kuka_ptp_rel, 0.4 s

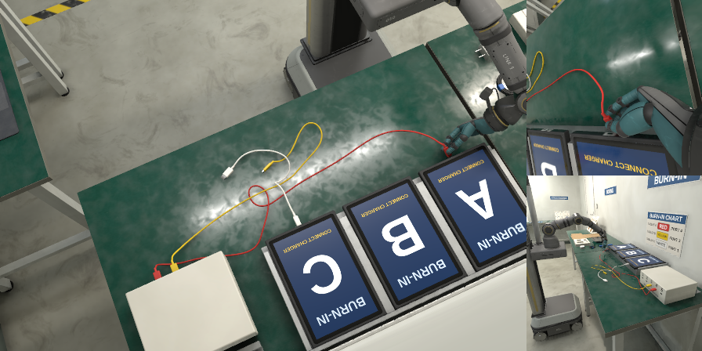R joints 3 66 20 65 -66 78 -84, 569 -93 825, 32 -92 -20, -45 4 -89, 1, tips 9 33 104, 20 45 105, 2 48 105. Torso joints 515. Base. Camera 877 -634 2081, -33 7 -94, 40 91 -7

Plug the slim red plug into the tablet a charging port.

PTP_REL {A1 0.16, A2 -0.60, A3 0.01, A4 1.07, A5 0.00, A6 -0.20, A7 0.42}
GRIP(0.0)
SET_thumb({thumb_x -0.2, thumb_y -4.9, thumb_z 4.2})
SET_index({index_x 0.1, index_y -1.7, index_z -1.0})
SET_middle({middle_x 0.1, middle_y 2.5, middle_z 1.7})
